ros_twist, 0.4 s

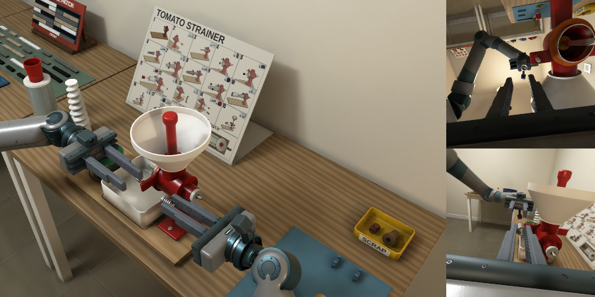R 498 -40 213, 0 100 -9, 100 0 0, 18. L 487 79 218, -1 -100 0, 100 -1 0, 35. Base. Camera 93 -508 888, 58 49 -65, 65 -76 2

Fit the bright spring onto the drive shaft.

right_twist: {linear: {x: -0.006, y: 0.086, z: 0.003}, angular: {x: 0.04, y: 0.00, z: 0.00}}
right_gripper: {position: 0.000}
left_twist: {linear: {x: 0.000, y: 0.001, z: 0.000}, angular: {x: 0.00, y: 0.00, z: 0.00}}
left_gripper: {position: 0.035}
cmd_vel: {linear: {x: 0.000, y: 0.000}, angular: {z: 0.000}}
